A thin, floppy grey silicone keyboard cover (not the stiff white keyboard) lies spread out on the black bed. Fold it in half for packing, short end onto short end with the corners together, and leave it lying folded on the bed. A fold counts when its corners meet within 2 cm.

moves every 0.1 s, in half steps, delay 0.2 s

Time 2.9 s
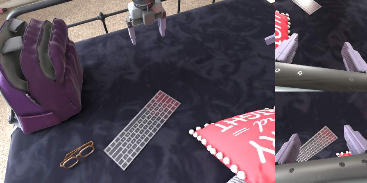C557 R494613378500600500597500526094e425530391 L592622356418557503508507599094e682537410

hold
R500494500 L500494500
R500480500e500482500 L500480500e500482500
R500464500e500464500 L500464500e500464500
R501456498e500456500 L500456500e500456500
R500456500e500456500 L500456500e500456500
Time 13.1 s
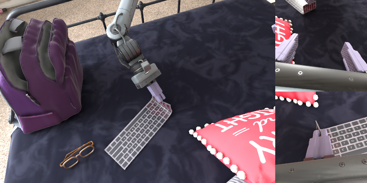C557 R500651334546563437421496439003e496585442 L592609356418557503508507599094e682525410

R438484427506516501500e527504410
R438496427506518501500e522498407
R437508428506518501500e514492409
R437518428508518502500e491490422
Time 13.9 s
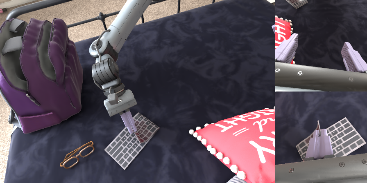C557 R473650302528569434408500461003e496583407 L592609356418557503508507599094e682525410

R479522479503508502500
hold
hold
R501502503
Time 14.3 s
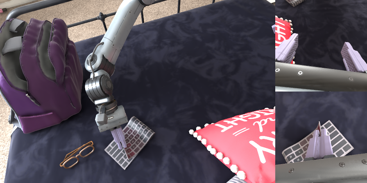C557 R466656295523572434405501468003e491581401 L592609356418557503508507599094e682525410

hold
R498502499
R488522484
R475542470498502499540
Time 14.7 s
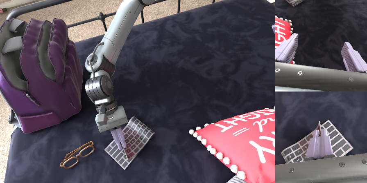C557 R466657295523572434405500468003e491581401 L592609356418557503508507599094e682525410

R473538471497502501540
R482528483499500502540
R495520497500500500540
R498508499500500500540
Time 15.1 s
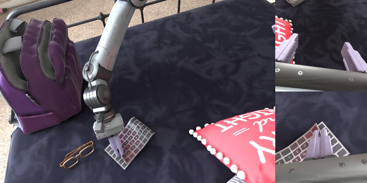C557 R462664290522571433405500468004e481575391 L592609356418557503508507599094e682525410

R500502500500500500539
hold
hold
hold
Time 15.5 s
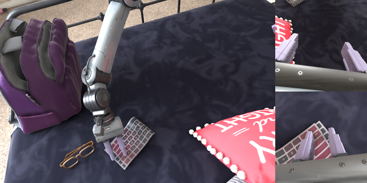C557 R461666289522571433405500468047e480574390 L592609356418557503508507599094e682525410

R499482502
R499460502
R498436508
R498414512
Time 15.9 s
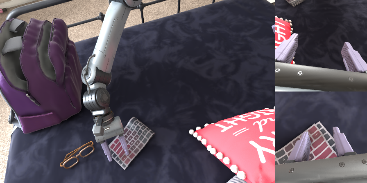C557 R461663289522571433405500468050e483576393 L592609356418557503508507599094e682525410

R494406519e554518526
R494410524e562508504
R494424524e555500492
R494442519e544494483
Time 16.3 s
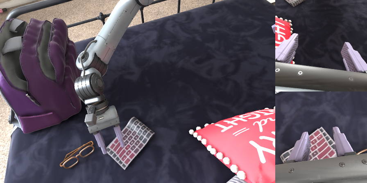C557 R460644293522571433405500469050e495580399 L592609356418557503508507599094e682525410

R496468511e525494484
Re508496493
hold
hold
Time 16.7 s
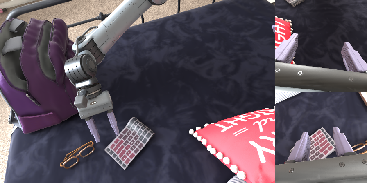C557 R459634297522571433405500469050e502580397 L592609356418557503508507599094e682525410

hold
hold
hold
hold
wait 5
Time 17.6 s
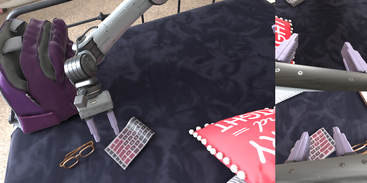C557 R459634297522571433405500468050e501579397 L592609356418557503508507599094e682525410

hold
hold
hold
hold
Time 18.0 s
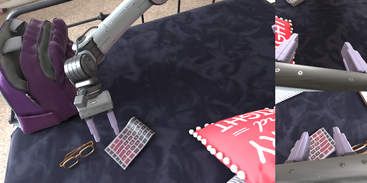C557 R459634297522571433405500468050e501579397 L592609356418557503508507599094e682525410

hold
hold
hold
hold
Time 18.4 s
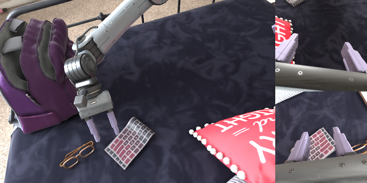C557 R459634297522571433405500468050e501579397 L592609356418557503508507599094e682525410

done
